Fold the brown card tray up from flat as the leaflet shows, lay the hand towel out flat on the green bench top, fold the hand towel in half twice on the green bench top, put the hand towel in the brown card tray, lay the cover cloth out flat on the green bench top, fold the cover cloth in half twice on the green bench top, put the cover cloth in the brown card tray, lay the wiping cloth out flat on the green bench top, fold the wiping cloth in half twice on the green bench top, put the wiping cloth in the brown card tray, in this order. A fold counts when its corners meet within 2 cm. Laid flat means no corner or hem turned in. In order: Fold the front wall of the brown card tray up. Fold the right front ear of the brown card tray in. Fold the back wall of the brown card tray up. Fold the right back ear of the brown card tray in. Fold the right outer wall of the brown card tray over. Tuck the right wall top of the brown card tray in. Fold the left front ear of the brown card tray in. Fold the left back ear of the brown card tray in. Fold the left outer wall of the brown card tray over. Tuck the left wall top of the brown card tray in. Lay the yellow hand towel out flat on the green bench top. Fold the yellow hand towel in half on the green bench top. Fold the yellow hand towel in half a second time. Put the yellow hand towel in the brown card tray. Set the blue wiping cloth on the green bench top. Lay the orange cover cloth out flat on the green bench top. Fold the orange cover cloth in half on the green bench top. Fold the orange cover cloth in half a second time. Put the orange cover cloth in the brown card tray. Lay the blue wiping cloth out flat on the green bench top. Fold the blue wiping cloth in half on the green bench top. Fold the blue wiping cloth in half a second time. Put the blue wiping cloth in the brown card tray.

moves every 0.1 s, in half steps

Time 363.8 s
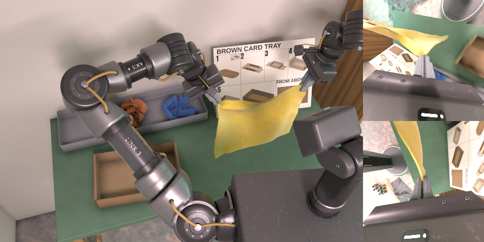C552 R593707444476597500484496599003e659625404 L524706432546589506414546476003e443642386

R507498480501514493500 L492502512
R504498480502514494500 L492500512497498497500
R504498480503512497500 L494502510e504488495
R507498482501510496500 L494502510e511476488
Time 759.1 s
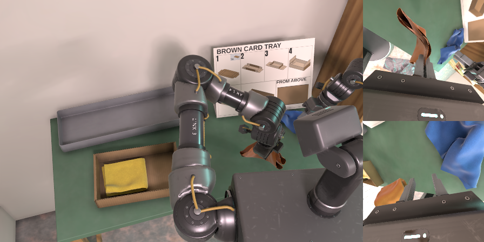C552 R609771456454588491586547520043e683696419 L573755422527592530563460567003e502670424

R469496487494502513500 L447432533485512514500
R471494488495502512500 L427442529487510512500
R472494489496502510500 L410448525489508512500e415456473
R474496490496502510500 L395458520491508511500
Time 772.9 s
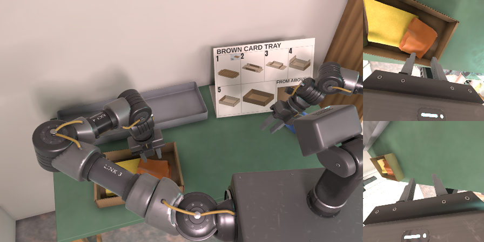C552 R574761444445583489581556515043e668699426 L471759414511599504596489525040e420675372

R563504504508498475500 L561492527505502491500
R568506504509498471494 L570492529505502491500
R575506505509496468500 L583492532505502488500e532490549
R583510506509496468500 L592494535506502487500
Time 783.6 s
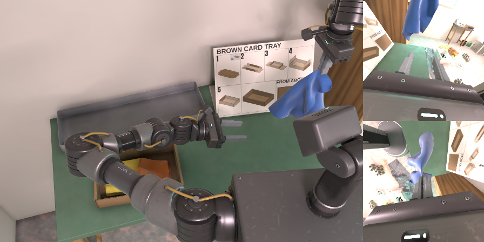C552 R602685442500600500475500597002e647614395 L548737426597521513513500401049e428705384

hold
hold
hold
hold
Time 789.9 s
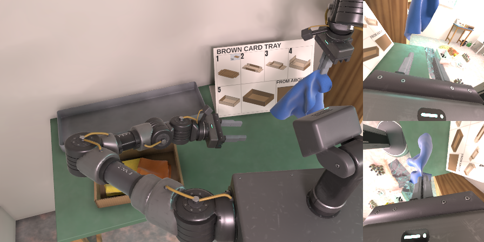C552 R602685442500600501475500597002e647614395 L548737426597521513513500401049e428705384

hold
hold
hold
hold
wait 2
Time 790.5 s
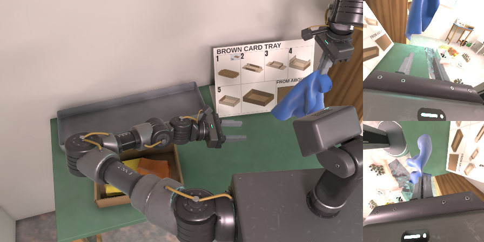C552 R602685442500600501475500597002e647614395 L548737426597521513513500401049e428705384

hold
hold
hold
hold
hold
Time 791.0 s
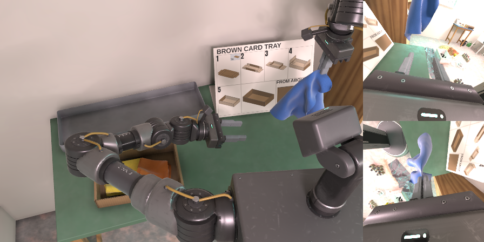C552 R602685442500600501475500597002e647614395 L548737426597521513513500401049e428705384

R500502500 L507496501501500493500
R500506500 L514494502503500487503
R500510500 L523492504503500479500
R500512500 L529490507504500474500
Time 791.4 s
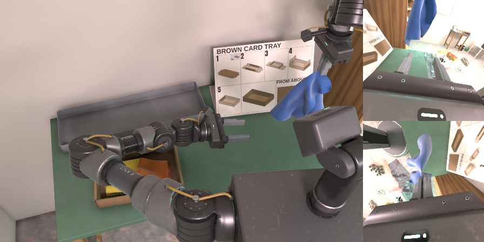C552 R602687442500600500475500597002e647614396 L551736427599510513513500401052e429709385

R501512498 L532488506504500471494e525544514
R501512498 L532488506504500471500
R501510498 L526490504503500476500
R500508500 L519492503503500481500
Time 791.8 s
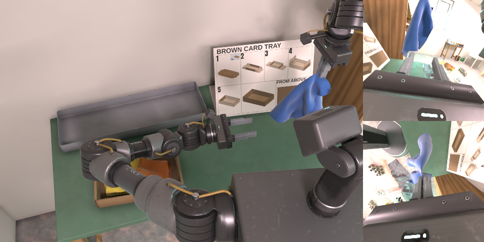C552 R602689442500600500475500597002e649615397 L557734428599492513513500401046e435717388

L509496502501500490500
hold
hold
hold
hold
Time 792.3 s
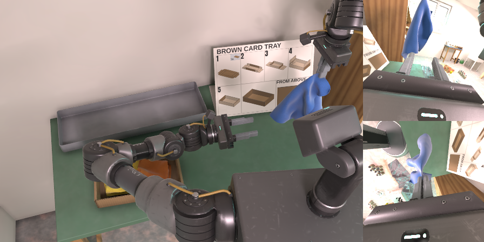C552 R602689442500600501475500597002e649615397 L557734428599489512512500401046e436720388

R491504492500504500500 L491500498500498503500
R483508486500508500500 L481500494500498506500
R477512480500510500500 L474500490499498507500
R476512482500510500500 L471500491498500509503
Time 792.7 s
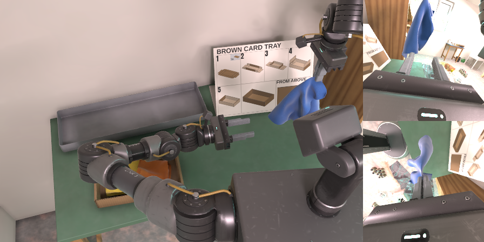C552 R599691440500600501480499598002e648616398 L554734427599493514514500401046e433718386

R476512482500510500500 L473498492498498509500
R475512481499512502500e490502502 L473498492498498509500
R474516478499514502500 L473500492496498510496
R474518475500514500500 L470500492495498512500
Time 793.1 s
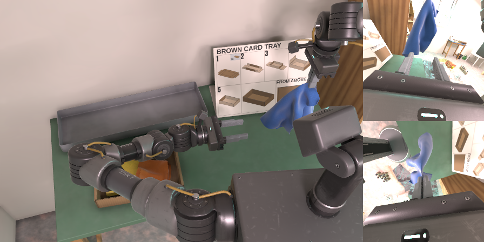C552 R594694436500600500489500599002e647617399 L548733425599500515515499401045e428713382

R476520476500516500500 L467500492497498513500
R477520475500516500500 L465502491495498515500
R475522473499518502500 L465500491494498516500
R472524471499520502500 L464500490493498515500e477462475
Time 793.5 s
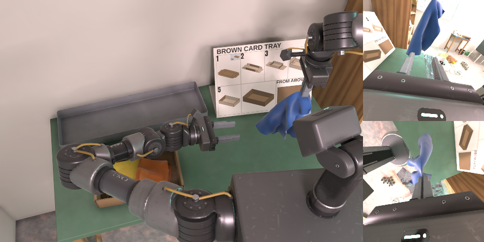C552 R589698431500600500499500600002e646619401 L542734424598509517517497402046e424707376

R471528469500524500500 L464500490491496516500
R469530468500526500500 L462500488491496519503
R466534463500528500500 L458502487489494522500
R467540458500532500500 L454504486487492524500
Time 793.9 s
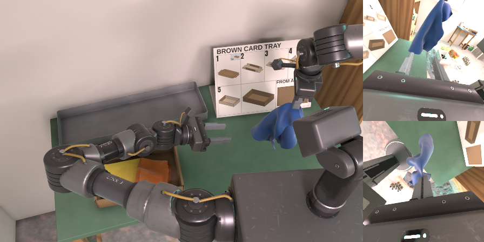C552 R582705423500600500519500598002e643622405 L533734421595525519522492403049e419700370

R466546454500536500500 L455506485485490527494
R467548453499538502500 L461510484484490528500
R473552458499536502500 L466512484479488530500
R482554469500532500500 L472514484478488528500
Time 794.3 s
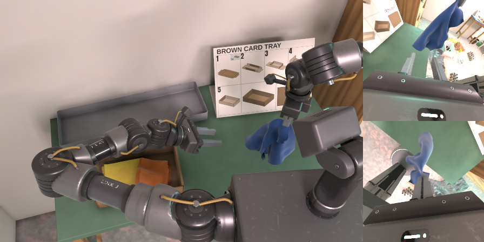C552 R576715415500600500543500590002e637627410 L525736418586545522532485406043e416693364

R492560485500526500500 L481516486478484528500
R503566503500520500500e488536529 L491518486479482527500
R517570523500516500500 L498520487478482526500
R527572536500512500500 L501522487478482526503
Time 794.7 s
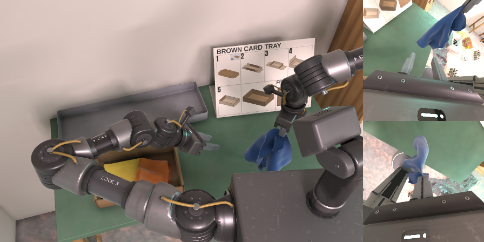C552 R576727415501600500554500584002e635634416 L522739415576561524544479413043e417688367

R533572544499508502500 L501524490480480523500
R535566549 L505520494484482518500
R538560551502502501500 L508516497485486514495
R535552549 L511512496488488511500
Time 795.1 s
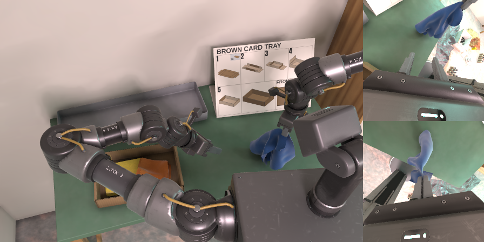C552 R584742426500600499558501582002e640645422 L523744414563574524558475423040e421685376

R524534534 L507508498493492508500
hold
hold
hold
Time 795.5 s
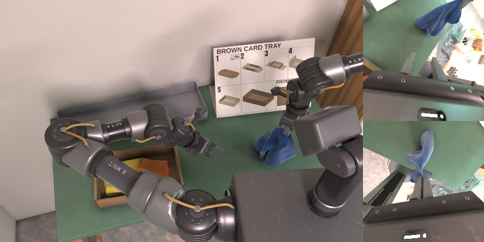C552 R586745429500600500558501582002e642649424 L524745414560576524561475425040e423684379

hold
hold
hold
hold
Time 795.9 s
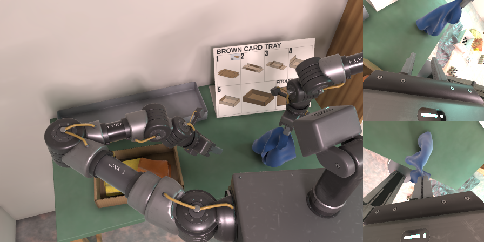C552 R586745429500600500558500582002e642649424 L524745414561576524561475425040e423683379

hold
R516518522 L508506499497496503500e514488520
R532538546 L517512499495492506500
R545552561e524534513 L526514501492490509500
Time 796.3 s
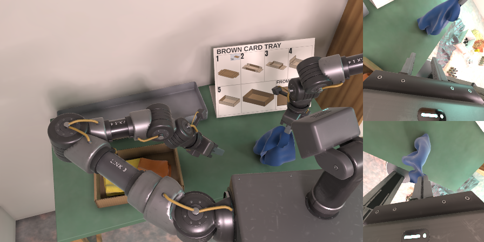C552 R589748433500600500558500582002e644652425 L525746413559577524563475427040e426682383

R547550562500500500500 L527514505492490509500
R544548557 L523514504492492506500
R538546551 L518514500492492506500
R533546547 L517514499493492508500
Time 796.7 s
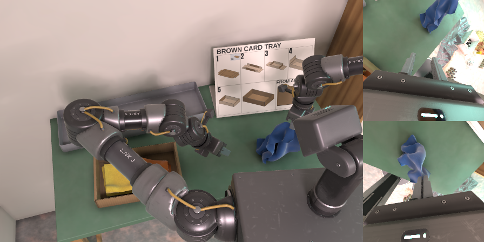C552 R597758445500600499558500582002e648659427 L530749414553582523569474432040e433680392

R533548544 L518516500493492508500
R534548543 L521518503495492506500
R533546542 L523516501493494505500
R530542539 L520514501495494506500
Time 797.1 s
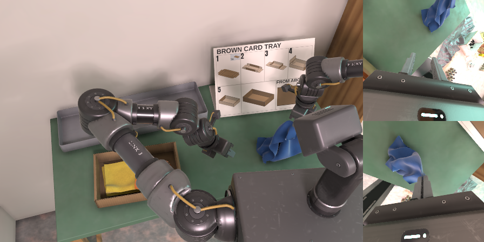C552 R605769455500600499558500582002e650666429 L535752415548585521574474438040e441679400

R527542536 L517512502495494506500
R524540537 L517512502496494505500
R522540535e505544507 L519514503496494505500
R521536534 L517514502496496505500
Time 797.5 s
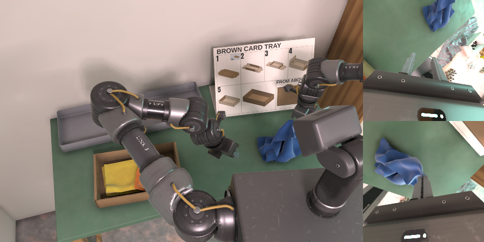C552 R610777462500600500558500582002e651674430 L538755415544588521577475442040e448678406

R521534531 L516512503497496503500
R520532528 L514508502497496503500
R517530526e500534503 L513508501497496503500
R517528523e503538503 L513508501497496503500
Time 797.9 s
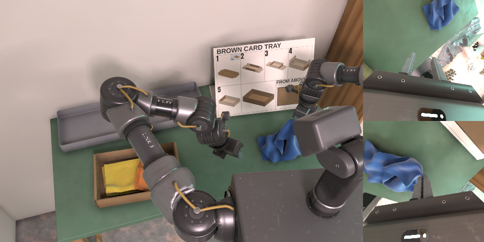C552 R613783467500600500558500582002e651680431 L541757416542589520579476444040e454678410

R517526523 L514508502497498503500
R517526523 L515506505497498503500
R515528519 L514510502497498503500
R513522519 L513506501499496502500
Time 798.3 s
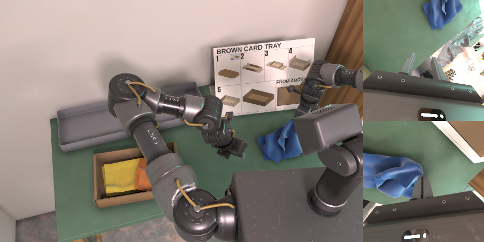C552 R617789472500600500558500582002e650686431 L544759416539590519581476446040e459678413

R511520518 L513506501497496500500
R511520518 L511506502
R510518516e496526499 L511506502499498502500
R506512511
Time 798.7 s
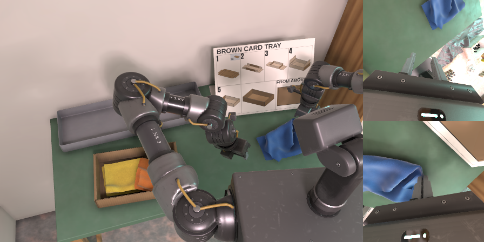C552 R619793475500600500557500582002e648690432 L546760417538590519582476448040e462678415

R505504504 L504500501499500502500
hold
hold
L498500499
